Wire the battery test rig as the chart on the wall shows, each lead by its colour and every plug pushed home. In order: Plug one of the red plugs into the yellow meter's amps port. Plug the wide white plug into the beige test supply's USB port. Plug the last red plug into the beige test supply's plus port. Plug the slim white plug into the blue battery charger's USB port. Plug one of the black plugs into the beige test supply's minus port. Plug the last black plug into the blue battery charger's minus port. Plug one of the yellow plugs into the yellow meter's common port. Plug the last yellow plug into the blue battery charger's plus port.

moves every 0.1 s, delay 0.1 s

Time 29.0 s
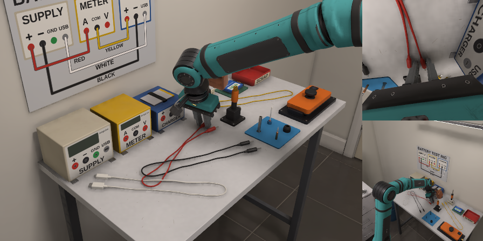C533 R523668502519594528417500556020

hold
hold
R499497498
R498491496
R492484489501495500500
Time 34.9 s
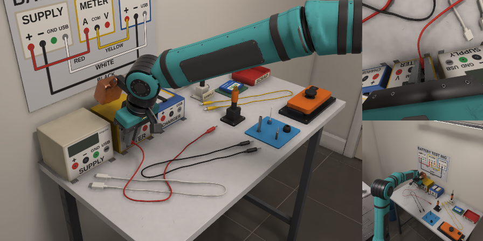C533 R469659468475594523432500426013

hold
R501496499
R503489497
R502482489501496500500
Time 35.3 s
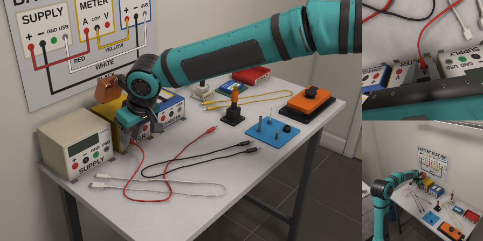C533 R470658468474594523432500426026

R498478477502490501500
R492482465502485503500
R486490457502482504500
R482499454502481504500
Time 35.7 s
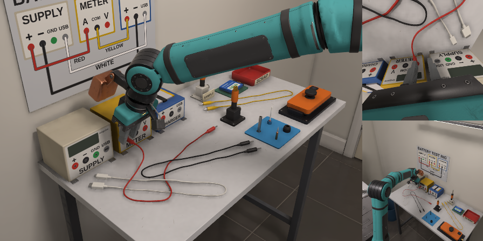C533 R469652461471593522440500420026

R479503453502481504500
R479505454501481504500
R479507454501481504500
R482509458501481504500
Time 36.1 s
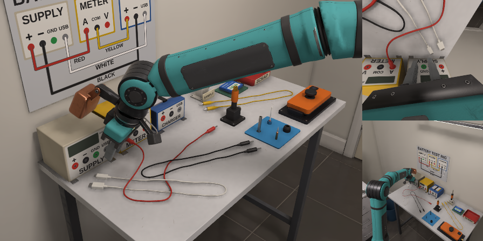C533 R460653443462591516462501408026

R486510465500481505500
R491510477500483504500
R495508487499486503500
R498506494500491502500
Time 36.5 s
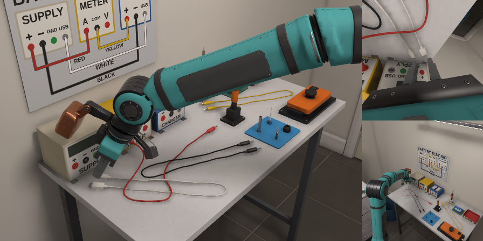C533 R455656433456589509481501402026

hold
hold
hold
hold
hold
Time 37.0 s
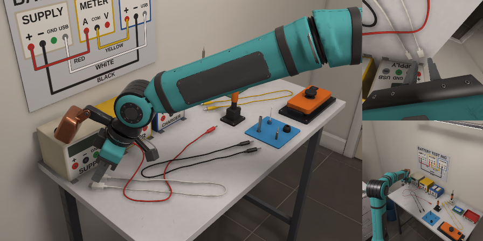C533 R454658431454588506488500401026

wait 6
R502506502499499500500
R502514503
R502520503
R502520501500499501500
R502515500
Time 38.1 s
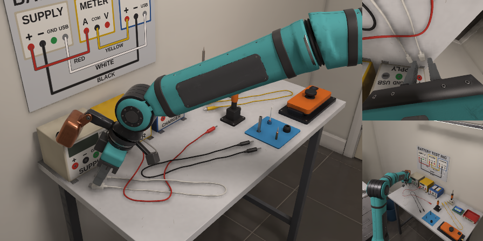C533 R454661432454588505489500401026

R502511500
hold
hold
hold
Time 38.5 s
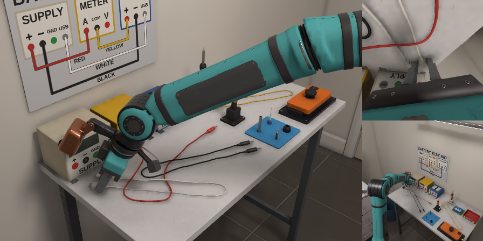C533 R455667432453588504490500400026

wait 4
R501500500500500500474
hold
hold
hold
R501496500
R502490501
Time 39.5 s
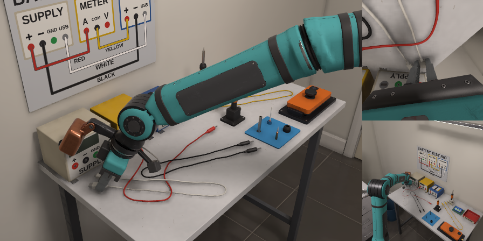C533 R455667432453588505490500400016

R506482505500505500500
R512476510500514500500
R518476516500524500500
R522480521500530500500
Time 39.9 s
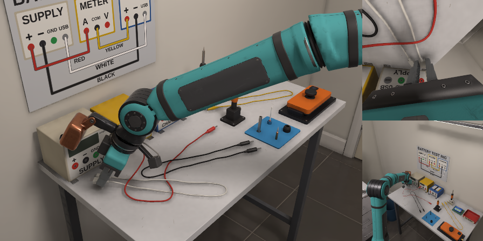C533 R456663433453588507484500401016

R523487526501533500500
R522492530501534500500
R514496531501530500500
R502500532501522500500
